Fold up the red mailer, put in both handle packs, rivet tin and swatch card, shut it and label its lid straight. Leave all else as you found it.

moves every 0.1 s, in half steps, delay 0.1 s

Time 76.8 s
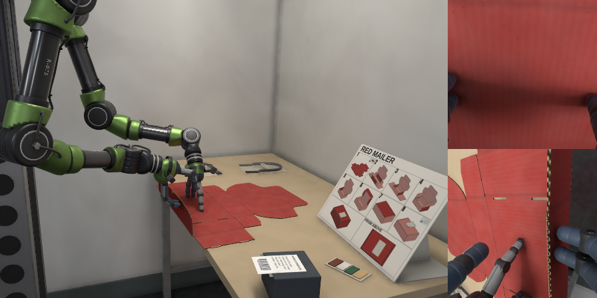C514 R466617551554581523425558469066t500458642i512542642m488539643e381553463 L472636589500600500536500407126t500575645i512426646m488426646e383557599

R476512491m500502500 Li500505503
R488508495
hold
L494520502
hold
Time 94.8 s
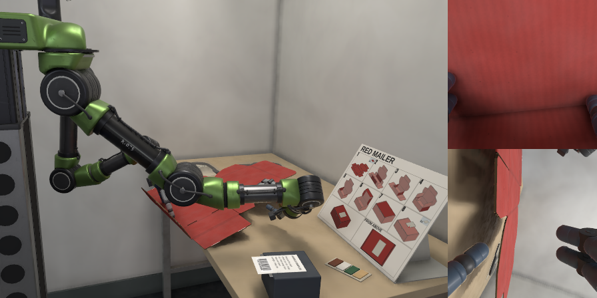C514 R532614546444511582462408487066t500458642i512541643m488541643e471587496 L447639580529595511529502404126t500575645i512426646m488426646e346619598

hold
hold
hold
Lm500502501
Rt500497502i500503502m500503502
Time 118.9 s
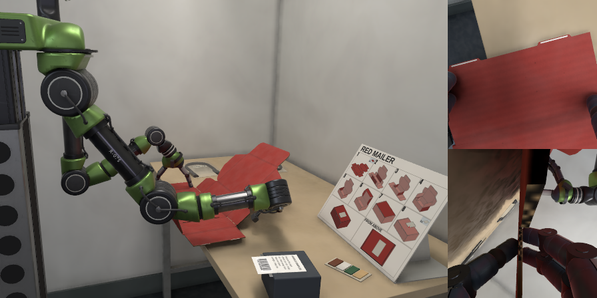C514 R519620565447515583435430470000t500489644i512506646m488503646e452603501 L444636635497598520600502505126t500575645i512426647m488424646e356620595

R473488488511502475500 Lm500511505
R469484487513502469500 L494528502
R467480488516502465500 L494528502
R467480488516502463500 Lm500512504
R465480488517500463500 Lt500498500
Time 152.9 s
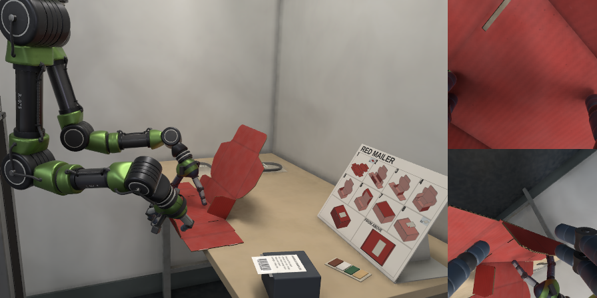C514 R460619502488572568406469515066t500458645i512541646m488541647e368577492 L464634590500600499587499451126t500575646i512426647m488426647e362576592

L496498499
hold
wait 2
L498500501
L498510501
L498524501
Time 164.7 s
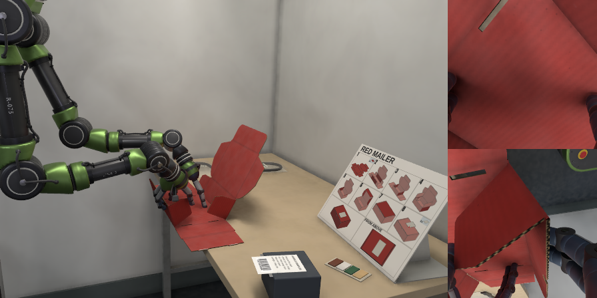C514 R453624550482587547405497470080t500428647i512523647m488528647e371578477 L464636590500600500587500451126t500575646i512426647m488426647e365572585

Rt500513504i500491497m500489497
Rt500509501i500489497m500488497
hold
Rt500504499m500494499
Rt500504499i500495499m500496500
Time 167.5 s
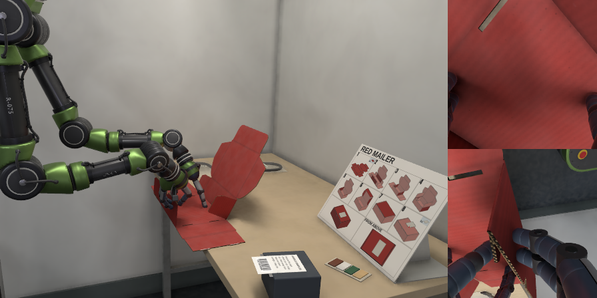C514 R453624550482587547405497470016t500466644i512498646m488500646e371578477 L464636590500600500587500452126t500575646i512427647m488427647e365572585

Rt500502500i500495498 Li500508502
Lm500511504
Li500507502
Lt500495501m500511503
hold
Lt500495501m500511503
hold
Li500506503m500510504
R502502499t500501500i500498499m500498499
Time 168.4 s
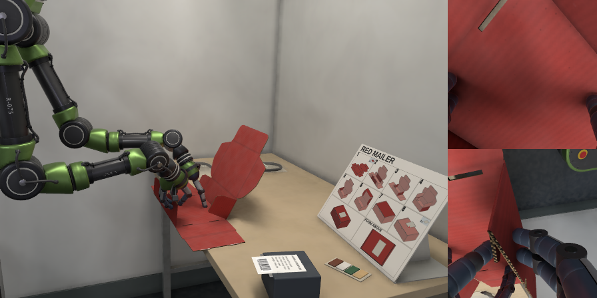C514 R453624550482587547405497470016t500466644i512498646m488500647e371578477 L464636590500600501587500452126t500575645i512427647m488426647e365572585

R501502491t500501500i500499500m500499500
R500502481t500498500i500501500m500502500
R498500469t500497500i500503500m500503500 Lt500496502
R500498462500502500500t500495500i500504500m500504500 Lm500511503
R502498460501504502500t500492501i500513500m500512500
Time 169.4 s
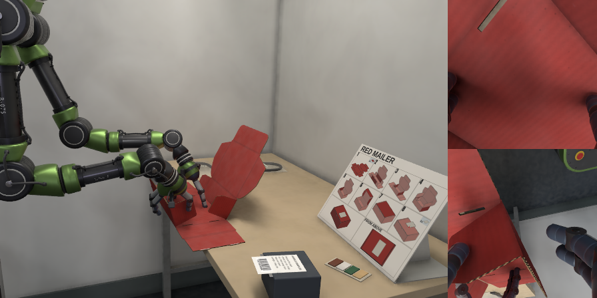C514 R454623537484585550402494479100t500429645i512544648m488549647e366578475 L464636590500600500587500451126t500575646i512427647m488427647e365572585

R511498461506520511500t500496501i500529499m500524500 Lm500510504
R512498460508524512500i500519499
R515496462511528515500i500510499m500509500 Li500505502m500509503
R516494463514532519500 Lt500497501
R514492464517534520500 Lm500509503
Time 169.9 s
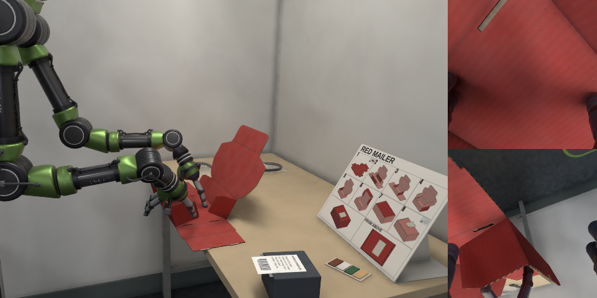C514 R457622529485581557401487493126t500425646i512574647m488574647e364578475 L465636590500600500587500451126t500575646i512426647m488426647e365572585

R514490464517536520500
R514488464517536520500
R513488469514532519500
R509490476513524515500
R506492486509516510500
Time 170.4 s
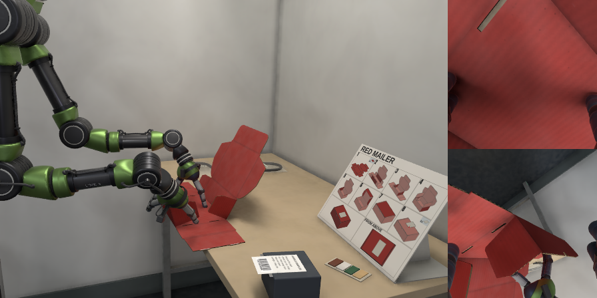C514 R459620522490571570405473515126t500425646i512574647m488574647e363578476 L465636590500600500587500451126t500575646i512426647m488426647e365572585

hold
R502498499501504504500
Lt500498501
hold
hold
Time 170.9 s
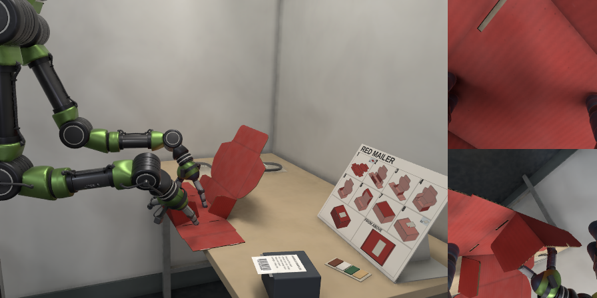C514 R460619521492569572407468519126t500425646i512574647m488574647e363578476 L465636590500600500587500451126t500575646i512426647m488426647e365572585

Li500505501m500508503
hold
hold
R498500501
Li500504502
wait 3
R504500499503508501500t500508500i500492500m500491500 Lt500498500
R509498495506516504500t500512500i500488500m500488500 Li500504502
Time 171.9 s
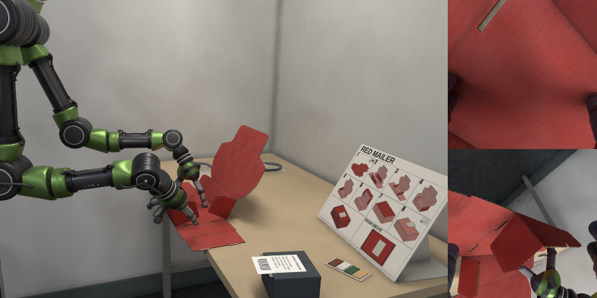C514 R460619521492569572407468519126t500425646i512573647m488574647e362578476 L465636590500600500587500451126t500575646i512426646m488426647e365572585

R514496491511526507500i500489499m500489499
R517494488516534510500t500510499i500490499m500490499
R517494488516538512500t500510500i500489500m500489500 Lt500499501
R517496486517540513500t500511500i500488500m500488500
R517496486517540513500t500511500i500487500m500488500
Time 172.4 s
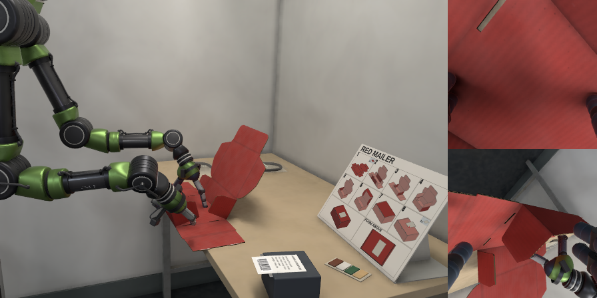C514 R463618518503562579415461534095t500443646i512555647m488555647e360577476 L465636590500600501587501451126t500575645i512426647m488426647e365572585

R517498488518542511500t500511500i500488500m500488500
R517498488518542511500t500511500i500489500m500488500
R515500489516542512500t500510500i500495500m500495500
R513498489517540513500t500504500i500495500m500495500
R511500490517540513500t500500499i500499500m500499500
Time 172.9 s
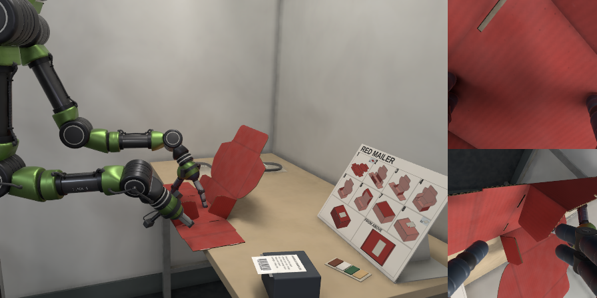C514 R467617516522552582432448551064t500459646i512540646m488540647e356577476 L465636590500600500587501451126t500575645i512426647m488426647e365572585

R511500490518540511500t500504499i500495500m500495500 Lt500499501
R510502491518542511500t500502500i500499500m500498500 Lm500507503
R508504491518542511500t500506500i500496500m500496500
R508504493519542513500t500500501i500501500m500501500
R509506495518540511500t500499500m500501500
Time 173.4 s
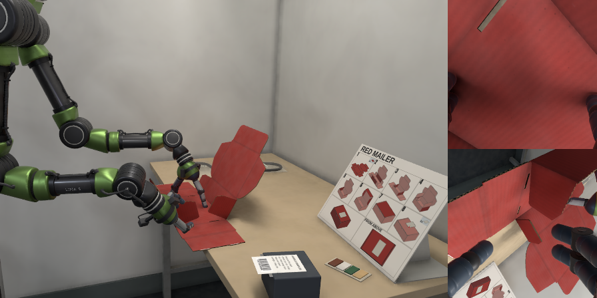C514 R469617513542544579453436561057t500463645i512537647m488536647e351576476 L465636590500600500587500451126t500575646i512426647m488426647e365572585

R509506495518540511500t500498500i500501500
R506508494518540511500 Li500503501
R506508494520540510500
R506510494520540510500
R504512494520540510500
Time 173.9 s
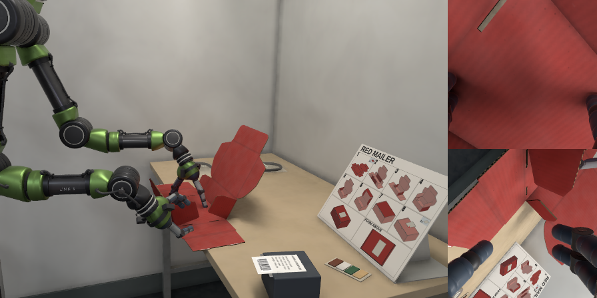C514 R471618511561538570477424561059t500461646i512537647m488538647e348575474 L465636590500600500587500451126t500575646i512426647m488426647e365572585

R505512496519540513500
R503512495519542513500
R503512495519542513500
R501514496519540513500 Lt500499500
R498514494519540515500 Lm500506502
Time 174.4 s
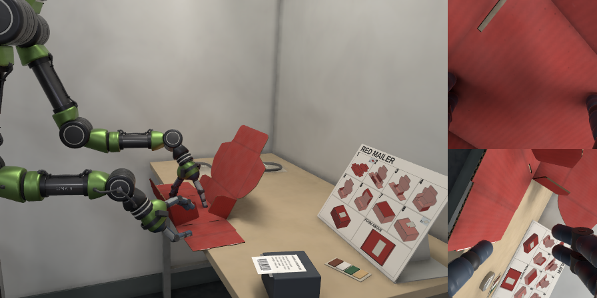C514 R472621510576535555501415553060t500461646i512537647m488538647e346575472 L465636590500600500587500451126t500575646i512426647m488426647e365572586

R496518493518540515500
R493522492518540515500
R491526492518540515500 Li500503501
R491530492518540517500
R494536494518538515500
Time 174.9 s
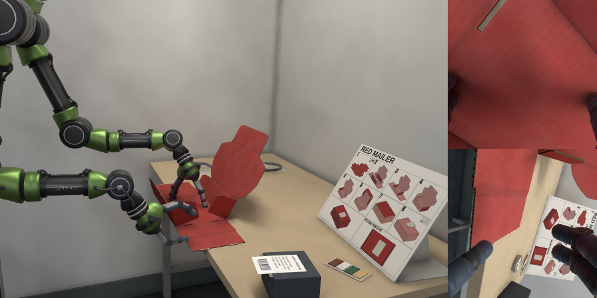C514 R471625507585537536523410538060t500461646i512537647m488538647e346575469 L465636590500600500587500451126t500575645i512426647m488426647e365572585

R498548494521536508500
R502560493523534501500
R503564495522526495500
R505558496517520493500
R502540499511510494500 Lm500506502
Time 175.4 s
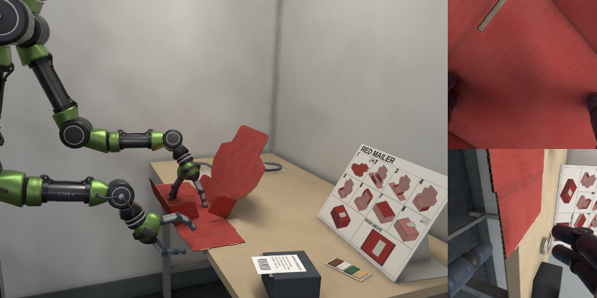C514 R471636505591536521533407517060t500461646i512537647m488538647e349575469 L465636590500600500587500451126t500575645i512426646m488426647e365572585

hold
hold
R501502502500500500500
hold
hold
hold
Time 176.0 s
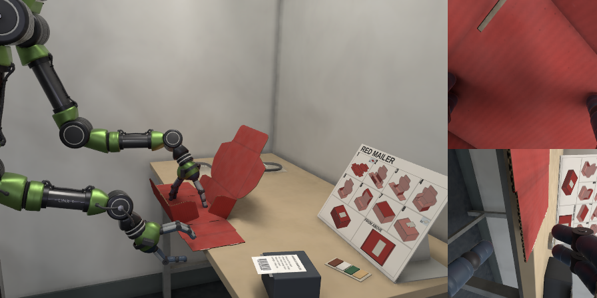C514 R471639505592533519531406513060t500461646i512537647m488538647e349575469 L465636590500600500587500451126t500575645i512426646m488426646e365572585

R503502501503500495500t500508500i500492500m500492500 Li500503502
R507502502505500490500t500512500i500488500m500488500
R511504503507500483500t500512500i500488500m500488500
R516504503509500476500t500504499i500497499m500497499 Lt500499501
R518506503510500474500t500503500i500498500m500497500
R518504503510500472500t500505499i500497499m500496499 Li500503501
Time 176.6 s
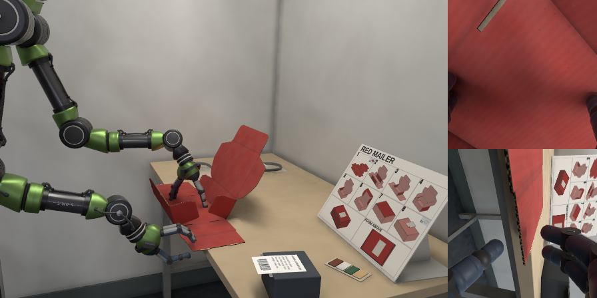C514 R473640505595523520521403508038t500472645i512527646m488527646e350575470 L465636590500600501587500451126t500575646i512426647m488426646e365572585

R518504503510500472500t500511498i500492499m500492499
R518504503510500474500t500502500i500499500m500499500
R516506503510500478500t500497501i500500501
R511506503509500482500i500502501
hold
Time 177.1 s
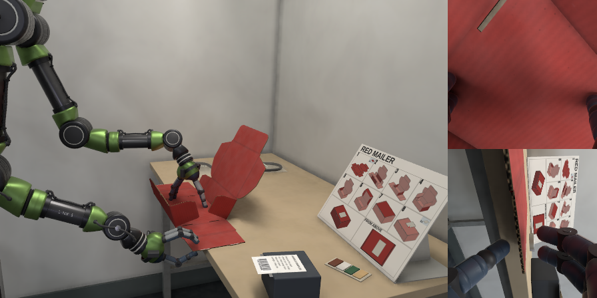C514 R477640506598505521504400502029t500477645i512524646m488523646e353576471 L465636590500600500587500451126t500575646i512426647m488426646e365572585

hold
Lm500506503
R501500502
Li500503501
Lt500499500
Rt500505500i500495500m500496500 Lm500506502
hold
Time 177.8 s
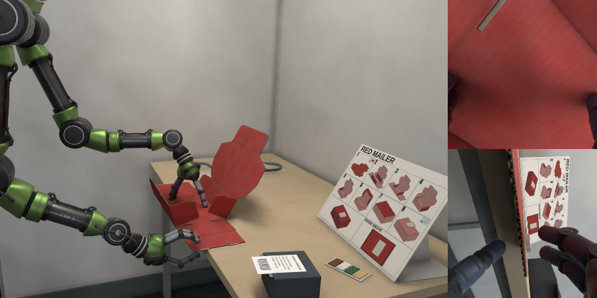C514 R477640506598500521500400499033t500474646i512524647m488524646e354576471 L465636590500600500587500451126t500575646i512426647m488426647e365572585

Rt500505500i500495500m500496500
Rt500505500i500495500m500496500
Rt500505500i500495500m500496500
Rt500505500i500495500m500496500
Rt500505500i500495500m500496500
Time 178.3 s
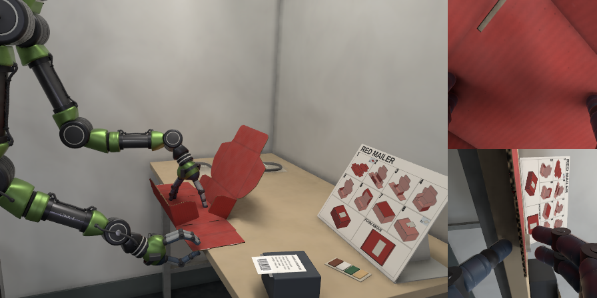C514 R477640506598500521500400499018t500483646i512516647m488518646e354576471 L465636590500600500587500451126t500575645i512426647m488426647e365572585

Rt500505500i500495500m500496500
Rt500505500i500495500m500496500
Rt500505500i500495500m500496500
Rt500505500i500495500m500496500
Rt500505500i500495500m500496500
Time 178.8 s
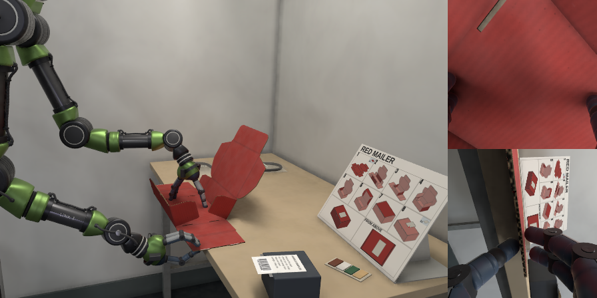C514 R477640506598500521500400499004t500490646i512510647m488513646e354576471 L465636590500600500587500451126t500575645i512426647m488426647e365572585

Rt500504500i500499500m500496500
Rt500500499m500496500 Lm500506502
Rt500500499i500500499m500495500
Rt500508496i500493497m500496498 Lt500498501
Rt500520490i500484493m500488494
Rt500530482i500476488m500480489
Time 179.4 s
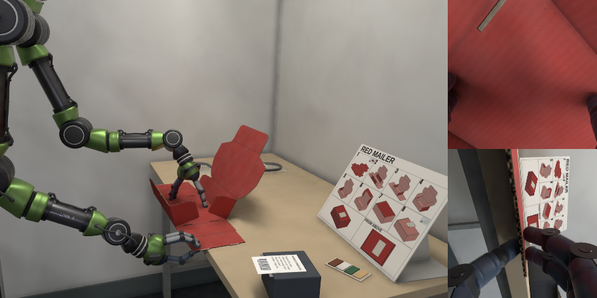C514 R477640506598500521500400499000t500492645i512508647m488508647e354576471 L465636590500600500587500451126t500575645i512426647m488426646e365572585

Rt500531480i500474486m500477487
Rt500529480
R500500500497500499500t500529481
R500496500488500495500
R499490503479500492500
R499486503471500488500
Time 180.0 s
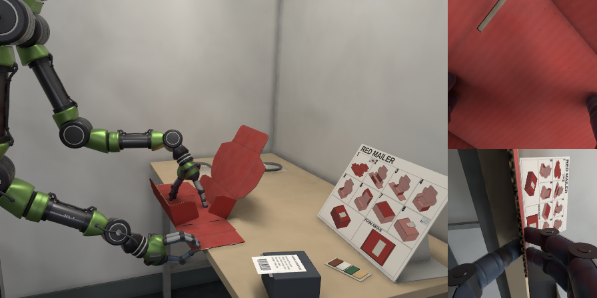C514 R478640506598499521499400501000t500495645i512508647m488508646e354576471 L465636590500600500587500451126t500575645i512426646m488426646e365572585

R499482503467500488500
R499482504466500486500
R497482505466500486500
R498482507466502486500
R498482507466502486500
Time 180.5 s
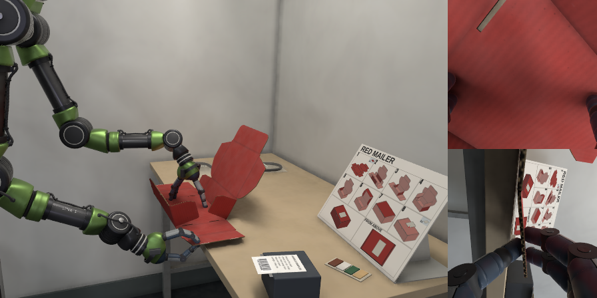C514 R477636506597495522489404525000t500495645i512508647m488508646e354576470 L465636590500600500587500451126t500575645i512426646m488426646e365572585

R497482509464500486500 Li500504502
R497482509463500484500
R495482512463500484500 Lm500507503
R496484514466500486500
R496484514466500486500
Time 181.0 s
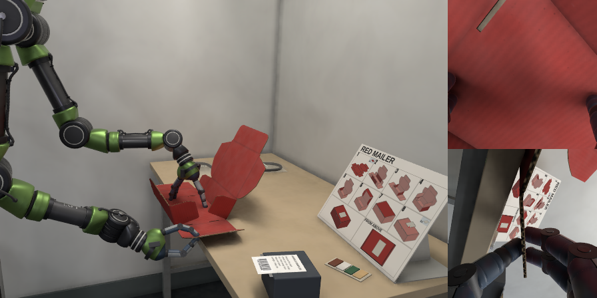C514 R477632507597490523480414548000t500494645i512508647m488507646e356577469 L465636590500600500587500451126t500575646i512426647m488426646e365572585

R496486514466500486500
R495486516464500486500
R495488516464500486500
R495488518464500486500
R495490518464500486500 Li500505501
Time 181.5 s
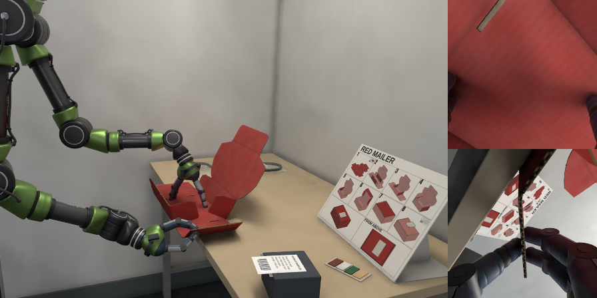C514 R476629510596487526472430566000t500494645i512508647m488508646e358577468 L465636590500600500587500451126t500575646i512426647m488426647e365572585

R493490519466500486500 Lt500499500
R495492518469500487500
R496494514476500491500
Lt500499501
Li500504502
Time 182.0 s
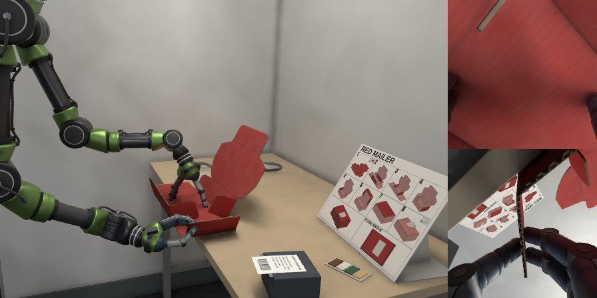C514 R475627512594484529467448579000t500494645i512508647m488508646e360577469 L465637590500600500587501451126t500575645i512426646m488426647e365572585

hold
hold
R499500509488500495500 Lm500507502
R496498514479500492500
R493496519469500489500
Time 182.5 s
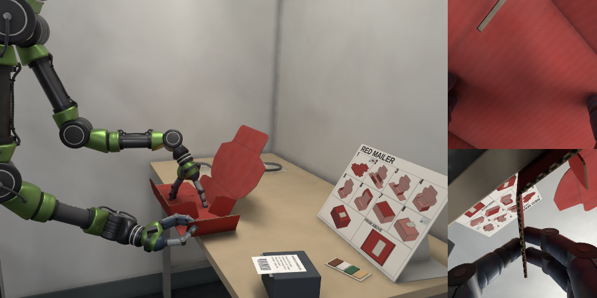C514 R475627513594484530466453581000t500494645i512508647m488508646e360577469 L465636590500600500587500451126t500575646i512426646m488426647e365572586

R493494519467500488500t500528482m500477487 Li500504502
R493496519466502486500 Lt500498501
R493496519466502486500
R494498521466500486500 Lm500507503
R494498521466500486500
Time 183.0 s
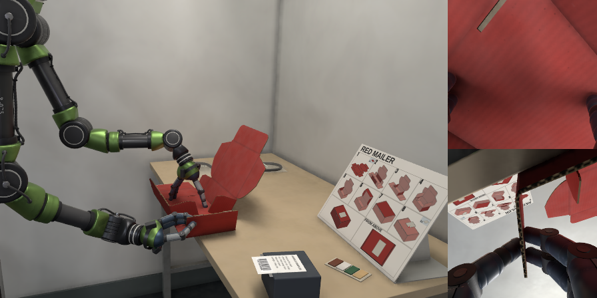C514 R473625516593482533463476590000t500494645i512508647m488508646e363578471 L465636590500600501587500451126t500575646i512426647m488426646e365572585

R493498519464500486500
R493500519464500486500
R493502519465502488500
R493504519467502488500
R493504519466502486500 Lt500498500
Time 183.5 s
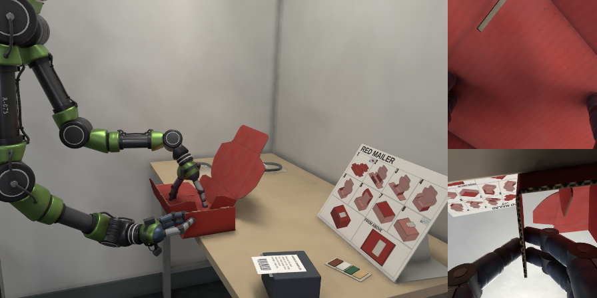C514 R472625520591482538462502593000t500494645i512508647m488508646e366578473 L465636590500600500587500451126t500575646i512426647m488426647e365572585

R495504518466500486500
R495506518466500486500
R495506518467500488500
R495506518467500488500 Lt500498501
R495508518464502486500
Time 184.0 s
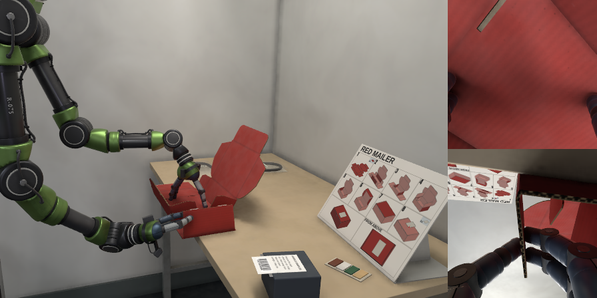C514 R470625523589483542464527589000t500494645i512508647m488508646e370578476 L465637590500600501587501451126t500575645i512426647m488426647e365572585

R495508516464502486500
R495510516466502486500
R495510516466500486500 Lt500498502
R497512516466500486500
R496512514466500486500
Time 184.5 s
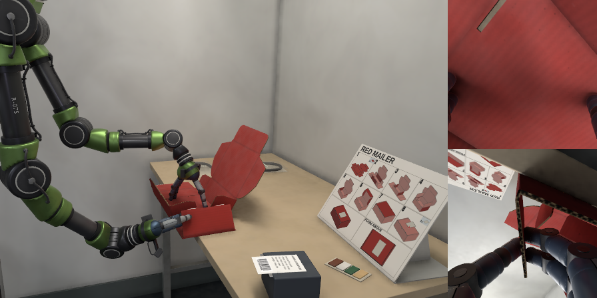C514 R469626527588484545467549581000t500494645i512508647m488508646e373578479 L465636590500600501587501451126t500575645i512426647m488426647e365572585

R497510511469502489500
R499500504488502495500 Lm500507503
R503490497510502505500
R505482490526500510500
R506478487532500515500
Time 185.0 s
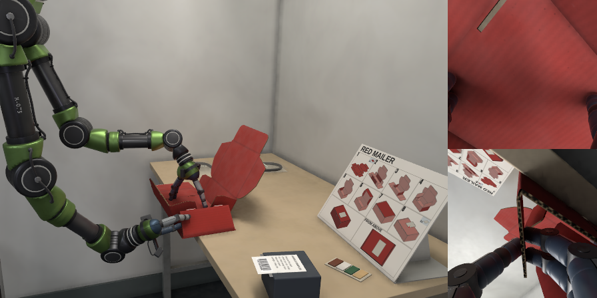C514 R468627528587486547471562573000t500494645i512508647m488508646e375578480 L465636590500600500587500451126t500575646i512426647m488426647e365572585

R508476487534500514500 Lt500498500
R506476487534500514500
R506472492531500513500 Lm500507502
R503468497526500510500 Lt500497500i500505501
R501464502524500509500
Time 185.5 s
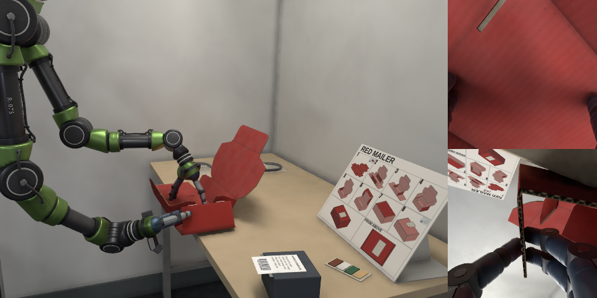C514 R470622525588484544465540585000t500494645i512508647m488508646e368578475 L465636590500600500587501451126t500575645i512426647m488426647e365572585

R499462504522502510500t500527483i500474485m500476486 Lt500497501
R500464506522502510500
R499464509521500508500 Lm500508503
R496470514511500503500 Lt500497502i500505502
R493474519500500500500
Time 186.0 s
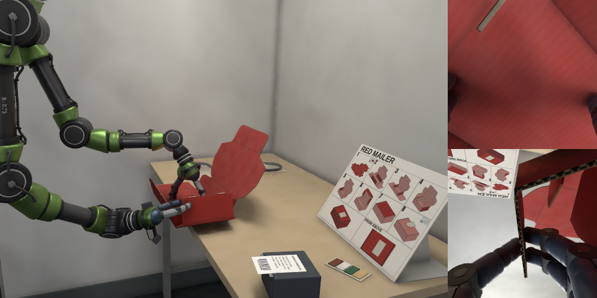C514 R469615526590483541463523590000t500494645i512507646m488508646e364578470 L465637590500600500587501451126t500575645i512426646m488426646e365572585

R491478524492500496500 L492524501t500497502
R490480526488500495500
R490482526487500494500 Li500505503
R490484528487500494500
R488484529487500494500
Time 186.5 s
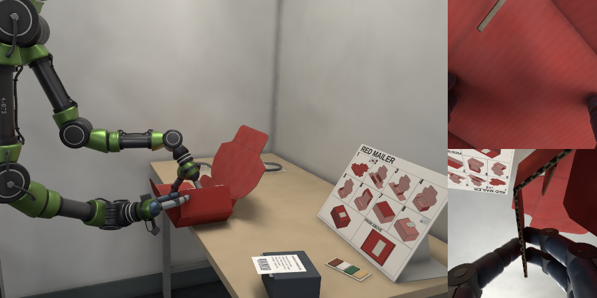C514 R467610530589483542464527589000t500494645i512507646m488508646e364577469 L465636590500600500587500451126t500575645i512426646m488426646e365572585

R490486526490500495500
R496494514495500497500
R503504497502500499500
R509512482505500503500
R512516477508500504500 Lt500497502
